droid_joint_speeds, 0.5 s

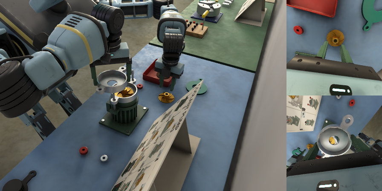R joints 138 29 -81 112 -69 100 135, 411 -91 232, 1 0 -100, -76 -65 0, 99. L joints 126 37 -98 101 95 -85 -26, 513 168 69, -1 -1 -100, 100 1 -1, 40. Torso joints 367. Base. Camera 793 -614 707, -34 68 -65, 88 47 3

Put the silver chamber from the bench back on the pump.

[0.00, -0.35, -0.03, -0.23, -0.04, -0.05, 0.10, 0.19, -0.01, 0.00, 0.00, -0.01, -0.01, 0.01, -0.01, 0.64, 0.000, 0.000, 0.000, 0.000]
